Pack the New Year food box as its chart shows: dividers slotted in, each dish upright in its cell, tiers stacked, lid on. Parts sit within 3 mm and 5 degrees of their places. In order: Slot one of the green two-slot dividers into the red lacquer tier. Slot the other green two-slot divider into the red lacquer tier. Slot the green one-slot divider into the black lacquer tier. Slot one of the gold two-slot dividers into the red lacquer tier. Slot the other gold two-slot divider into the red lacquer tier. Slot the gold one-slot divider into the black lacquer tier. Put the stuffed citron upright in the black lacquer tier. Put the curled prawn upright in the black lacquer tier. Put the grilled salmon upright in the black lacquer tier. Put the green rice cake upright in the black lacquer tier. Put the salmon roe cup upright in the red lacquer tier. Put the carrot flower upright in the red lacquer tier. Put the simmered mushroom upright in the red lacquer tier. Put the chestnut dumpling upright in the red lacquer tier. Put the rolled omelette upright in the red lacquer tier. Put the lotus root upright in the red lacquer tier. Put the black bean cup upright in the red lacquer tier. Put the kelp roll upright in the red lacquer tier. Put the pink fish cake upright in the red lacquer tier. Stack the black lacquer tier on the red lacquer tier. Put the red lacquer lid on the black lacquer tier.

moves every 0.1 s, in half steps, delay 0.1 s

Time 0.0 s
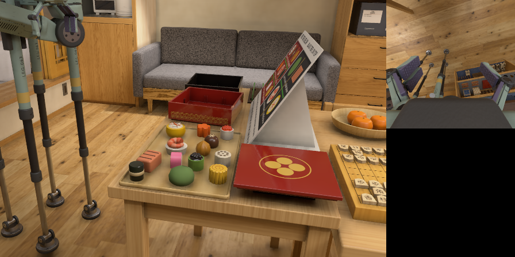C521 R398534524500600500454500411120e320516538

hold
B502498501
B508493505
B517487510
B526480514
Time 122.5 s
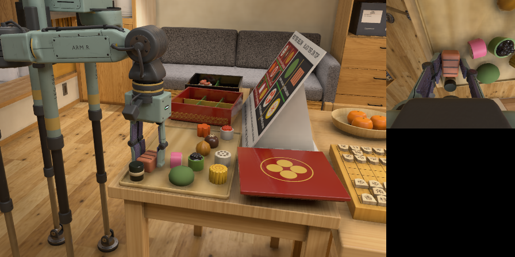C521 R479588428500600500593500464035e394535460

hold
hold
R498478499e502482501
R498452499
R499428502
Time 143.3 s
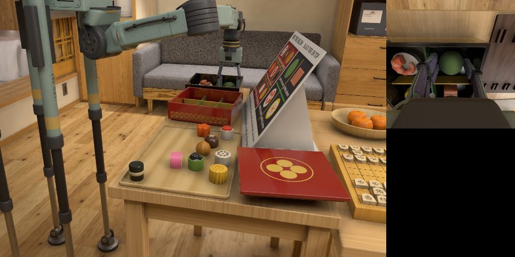C521 R538586589500600500598500480056e507518505

R500430496500506500500e488464497
R499426486502514501500
R496446456502522501500
R491478425499528502500e459482443
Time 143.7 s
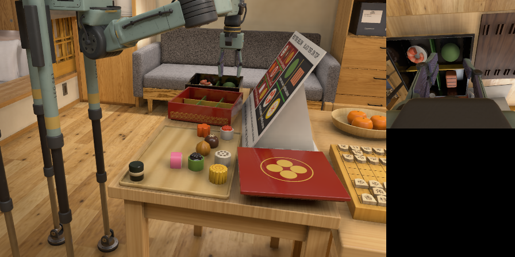C521 R538572585500600501596500471056e503512501

R490494408499532502500
R488498404499532502503e455522424
R488502400500532500500
R491502399500532500496
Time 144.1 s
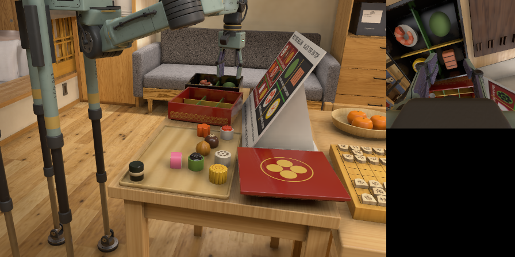C521 R536571564500600501586500449059e492514485

R491500399499532502500
R489500402499532502500e435500445
R489502402499532502500
R488500404499530502500
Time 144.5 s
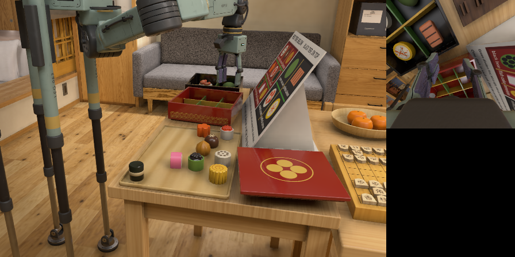C521 R533571543500600501571500430054e477515472

R486500398499532502500e426500456
R487500401498532499500
R492500400498532499503
R496500402499530502503e440500476
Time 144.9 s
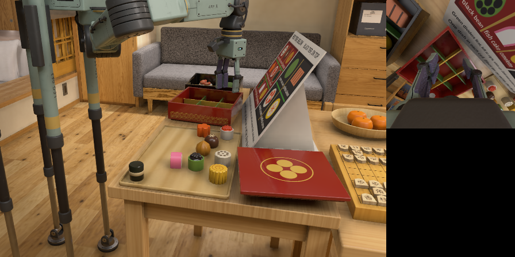C521 R531571521501600501553500415054e461516463

R494502401499532502497
R490504403499532502500
R488502404500532500500e443502482
R485500400498532499500
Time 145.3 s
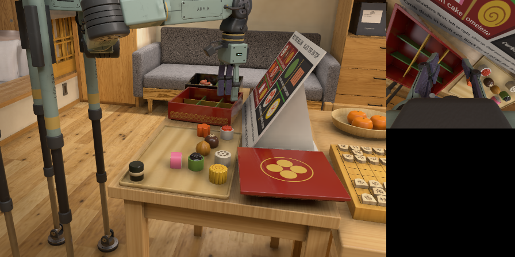C521 R529571500500600501531501405051e449517458

R486500398498532499500
R489504402499532502500e457502493
R492508409499532502500
R493514419497530501503
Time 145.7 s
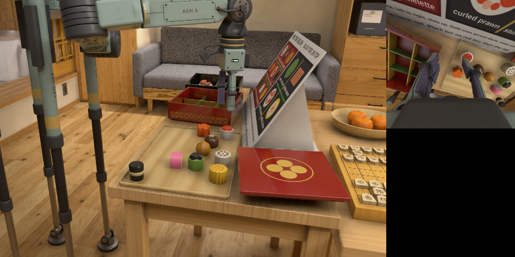C521 R526572479500600501507501400051e439518456

R495526450498522499503
R498536480498512499503e490510497
R499538497500506500496
R500532500
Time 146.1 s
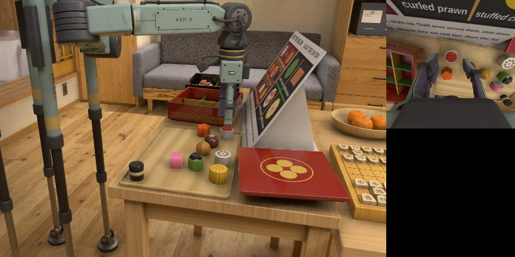C521 R525579472500600501496501400052e437521456

R500532500
R500532500
R500520500
hold
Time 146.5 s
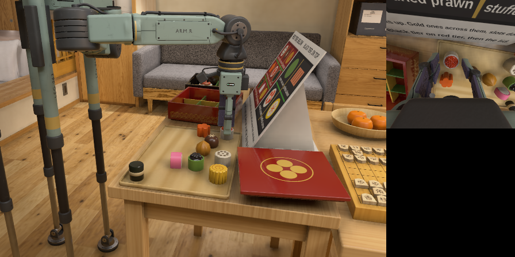C521 R525585472500600501496501400050e437524455

hold
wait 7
R500500500500500500482
hold
hold
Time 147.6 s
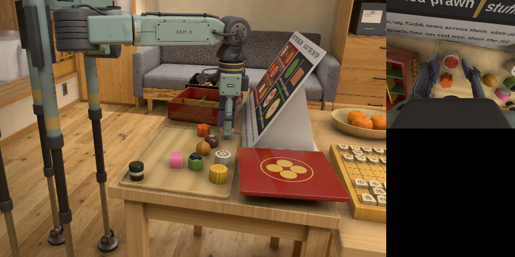C521 R525585472500600500496500400045e437524455

hold
hold
hold
R500500500500500500497
hold
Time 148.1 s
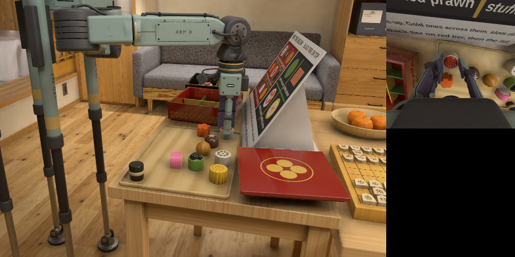C521 R525585472500600500496500400035e437524455

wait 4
R501478498
R503454499e501472505
R501432503500502500500
R498426515500504500500
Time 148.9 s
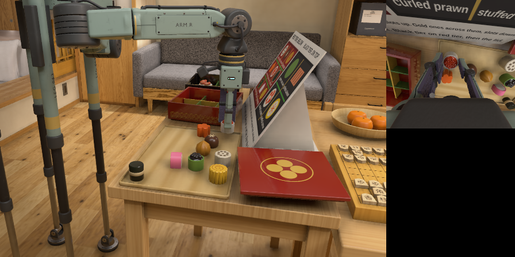C521 R526576472500600500495500400035e437519456

R490448543500508500500
R484476570499512502500e499472509
R481492586499512502500
R479496594500512500500
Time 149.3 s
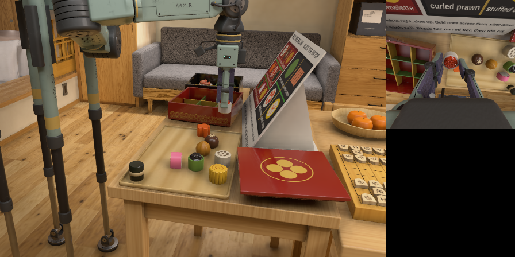C521 R523569485500600500488500401035e437514458

R477498596500512500500e509478508
R476498595502512501500
R476500595502514501500e526498504
R479504594503514499500e535514500
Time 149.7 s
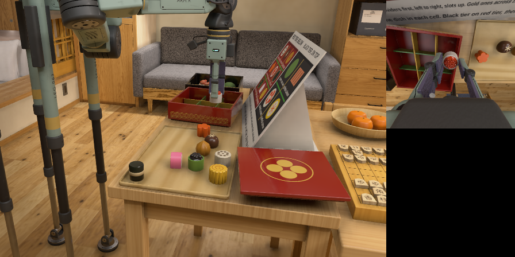C521 R518568506500600499478499402035e441510459

R481508591503514499500
R482512580502512501500
R488524551502508501500
R496532519
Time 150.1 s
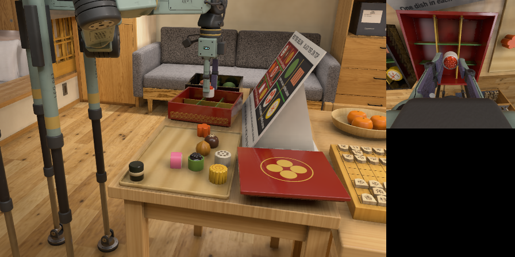C521 R514572522500600500470500405035e448511460

R499534502
R498534499
R500534500500500500500
R500530500e503506499
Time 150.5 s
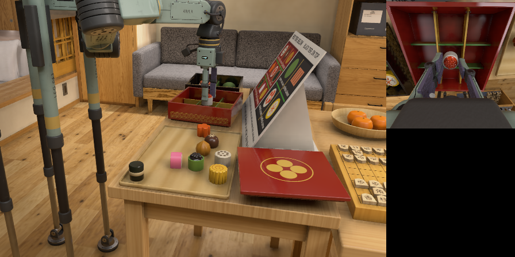C521 R514579522500600500470500405035e449514459

R500518500
hold
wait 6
R501500498
R504500498
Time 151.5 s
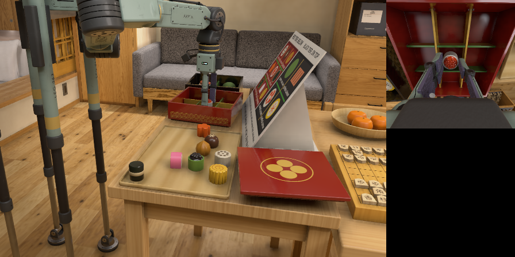C521 R514581522500600500470500405035e449515459

hold
R501500498
hold
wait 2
R500500500500500500506
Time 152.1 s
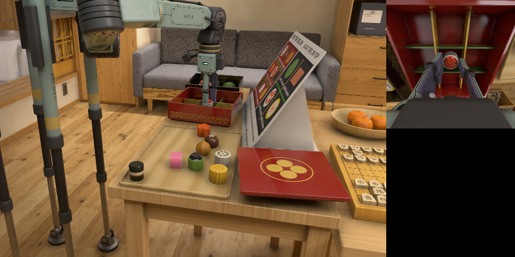C521 R514581522500600500470500405035e449515459

hold
hold
hold
hold
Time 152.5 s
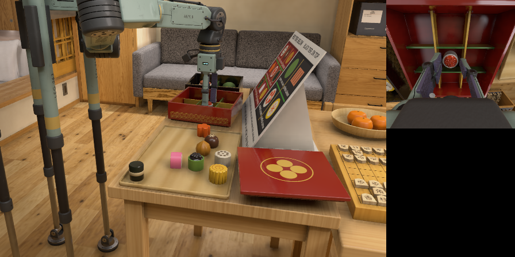C521 R514581522500600500470500405041e449515459

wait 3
R500480500
R501458498
R498450485500492500500
R496454467500482500505
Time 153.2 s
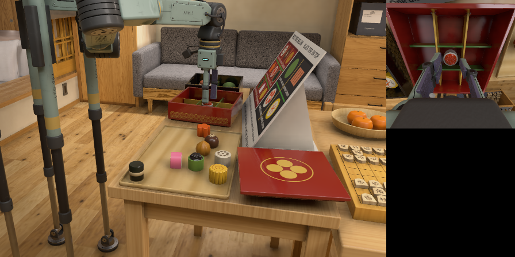C521 R514576521500600500470500404041e447513460

R496472444500474500500e460508490
R496492425500470500500
R494500420500468500500
R493500419499468502500e454526487
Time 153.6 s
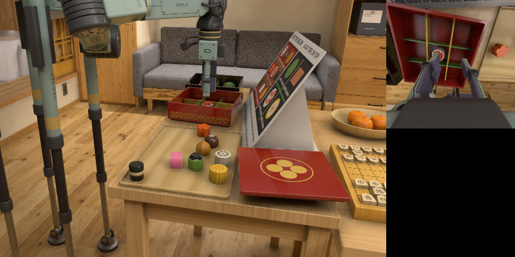C521 R513571508500600501490501401046e438517457

R492502416497468501500
R494504417498468499500
R492504416500468500505e462524494
R492506420500468500503
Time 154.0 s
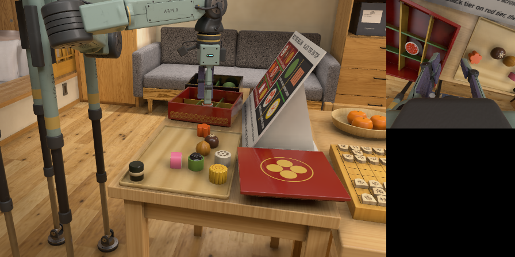C521 R512571491500600501514501401046e428523455

R491512429497470501500
R494520440497472501500
R497528463498482499500
R498534485498492499500e491514499
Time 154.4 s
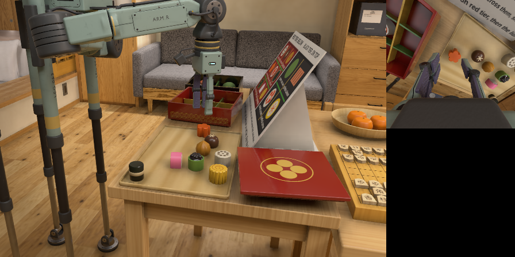C521 R510574476500600501535501406049e423529454

R499534497
R502530501
R502530501500500500500
R499528502
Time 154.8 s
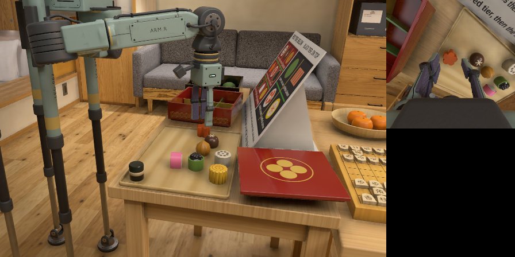C521 R510581475500600500537500407049e423532453

R499518502
hold
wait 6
R500500500500500500483
hold
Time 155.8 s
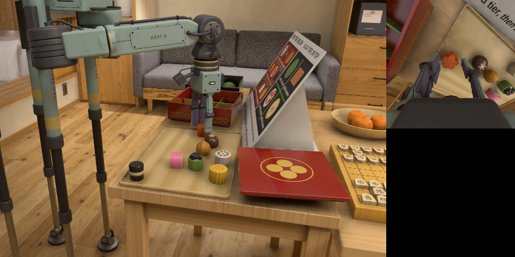C521 R510585475500600500537500407049e423533453

hold
hold
hold
hold
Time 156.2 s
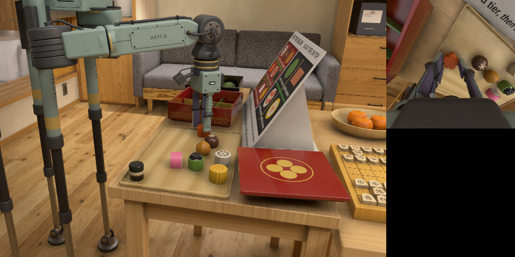C521 R510585475500600500537500407033e423533453

hold
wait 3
R500476500
R500452500500498500500e503472502
R501430505500490500500
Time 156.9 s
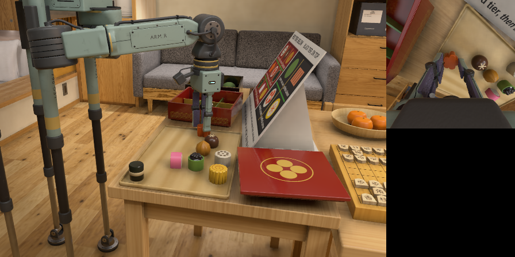C521 R510581475500600500537500407032e423530453

R503426518500482500500
R507450551500474500500e525474505
R511482579500470500500
R514496597500466500500
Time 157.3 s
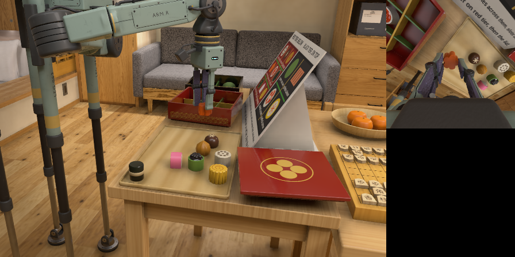C521 R511569485500600500553500415032e428525454

R516498598502466501500e559490503
R514498597502466501500
R515498595500464500500
R513500594500464500500e569494513
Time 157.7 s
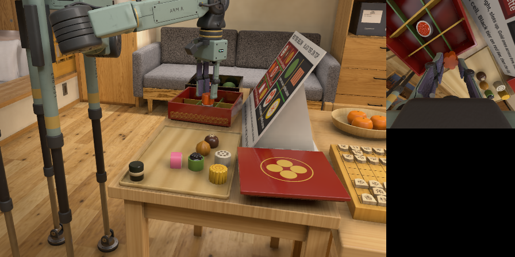C521 R514568504500600500571500429032e442524455

R513500594502464501500
R515498593502466501500e574492521
R515498588501466498500
R513506583501466498500
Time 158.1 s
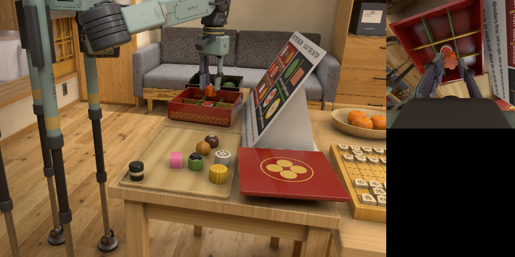C521 R517568524500600499587500450032e458521460

R511514574502468501500e563502526
R509526547502478501500
R505534519501488498500
R501536503
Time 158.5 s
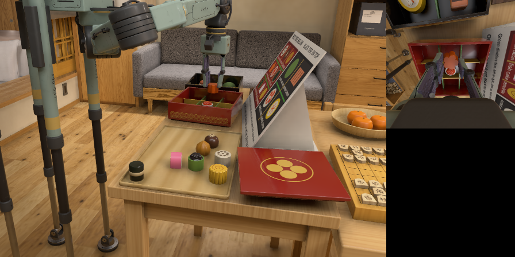C521 R520572537500600500595500469032e468523464

R498534499
R498532496
R499532497e498512496
R499520497
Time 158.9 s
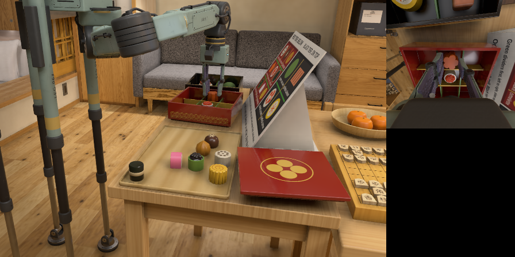C521 R519580537500600500595500470032e467527463

R500506500
hold
hold
hold
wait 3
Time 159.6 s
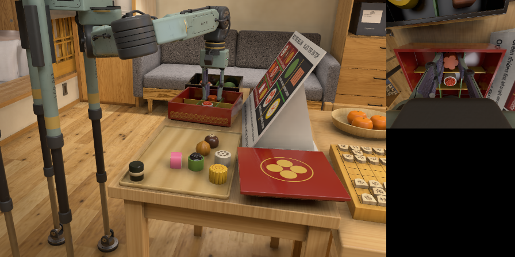C521 R519581537500600500595500470032e467527463

hold
R500500500500500500507
hold
hold
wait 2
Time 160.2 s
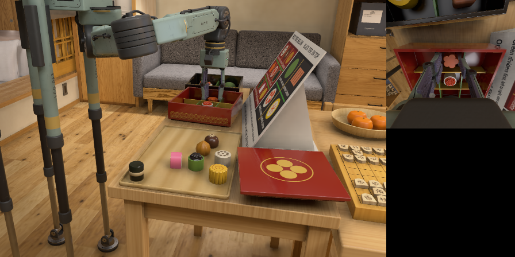C521 R519581537500600500595500470039e467527463

hold
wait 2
R500476500
R499454497
R498448480
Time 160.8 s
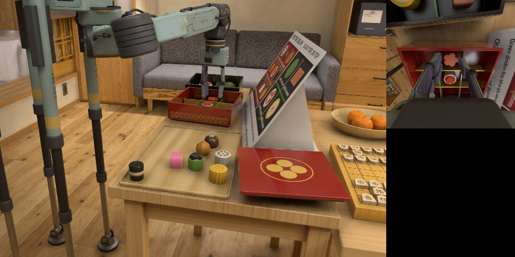C521 R519577536500600500595500470039e467525463

R498456457499498502505
R497476431e448498478
R497492407500496500503
R496498402e422498474
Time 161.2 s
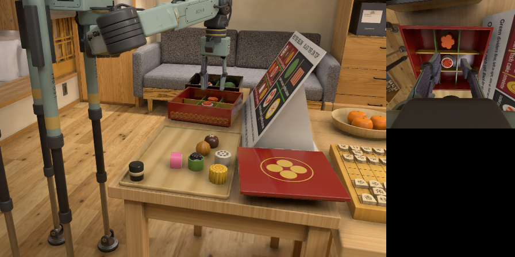C521 R519571522500600500596500472043e456526459

R496500402500498500500e421478483
R494502401499498502500
R495504404500496500503e442510488
R495502404
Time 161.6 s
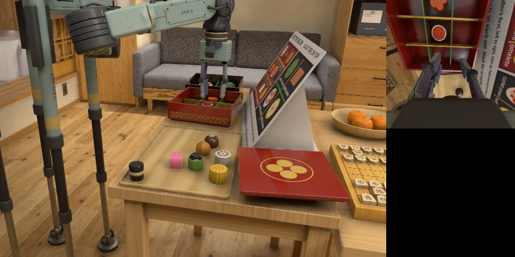C521 R518571501500600501596500474044e441525455

R493500403498496499503
R494498405e458504496
R493500403499498502500e455474501
R494502401499498502500e461474502
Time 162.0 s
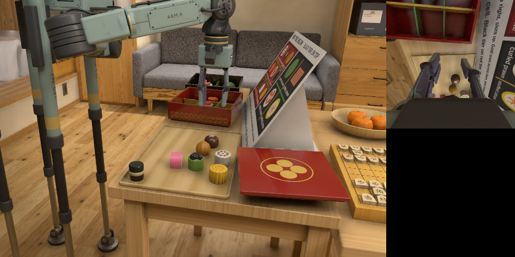C521 R516571480500600501597501476047e431525454

R496506405498496499503
R496514409e479512499
R495520422498498499500
R497526451
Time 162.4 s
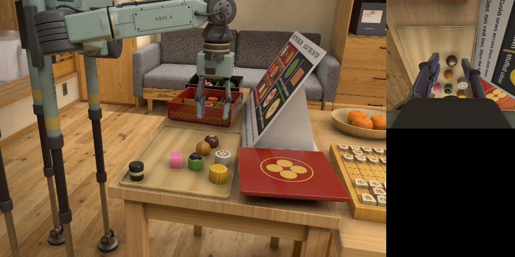C521 R515573461500600501598500478050e426526454

R500534481
R501538498
R503540502e499514497
R502540501
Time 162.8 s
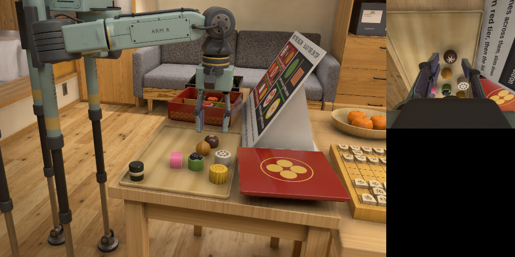C521 R515581458500600500598500478050e425530453

R502536501
R500522500
R500506500
hold
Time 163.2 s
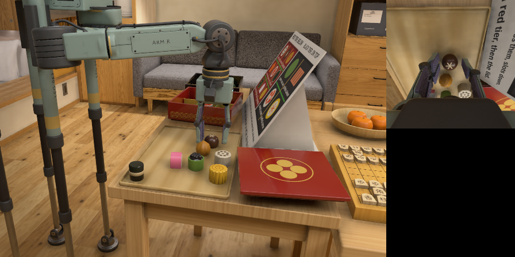C521 R515586458500600500598500478050e425533453

hold
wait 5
R500500500500498500482
hold
hold
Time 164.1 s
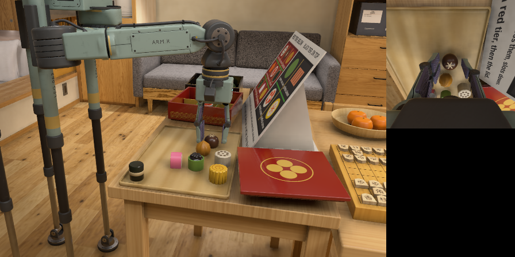C521 R515586458500600500598500479040e425533453

hold
hold
hold
hold
